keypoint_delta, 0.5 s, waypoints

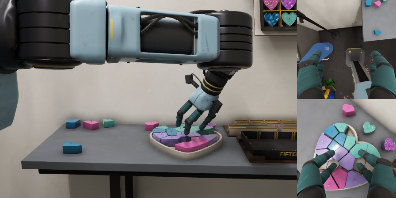R 125 282 916, -32 87 38, 76 0 65, 53, tips 19 -35 131, 19 35 131, -19 33 131, -19 -33 131. L -517 -17 790, 4 98 19, 98 0 -19, 112, tips 19 66 131, 19 -66 131, -19 -66 131, -19 66 131. Base. Camera 1197, 0 22 98, 100 1 0

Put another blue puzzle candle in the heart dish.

R325465496494500453447500479t500500500i500500500m500500500r500500500 L500500500 B500500500
